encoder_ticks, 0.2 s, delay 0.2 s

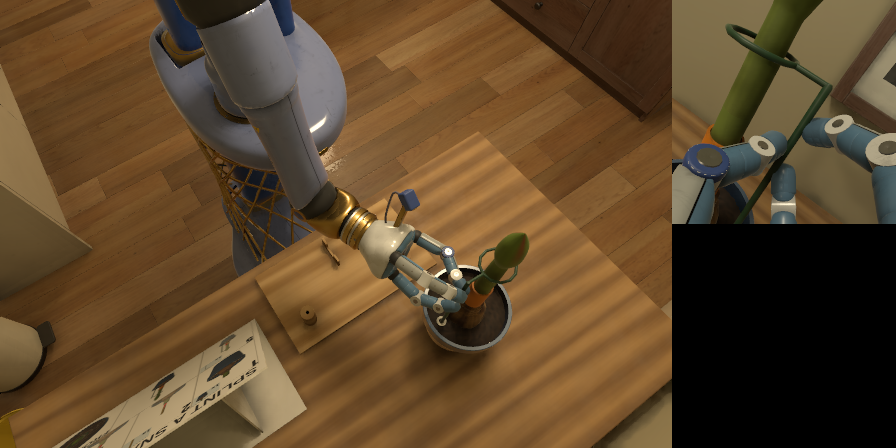R joints 18 39 9 130 -30 -77 91, 630 16 249, 95 31 -1, 31 -95 -1, 19, tips 0 -6 146, 21 10 146, -20 11 147. Torso joints 584. Base. Camera 700 -198 843, -38 21 -90, 58 82 -5
2257,2497,2147,3530,1704,1167,3087,19,0,-6,146,21,10,146,-20,11,147,584,0,0,2048

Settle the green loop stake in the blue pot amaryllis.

2261,2500,2145,3528,1699,1164,3089,4,0,0,143,21,6,146,-20,4,146,584,0,0,2048
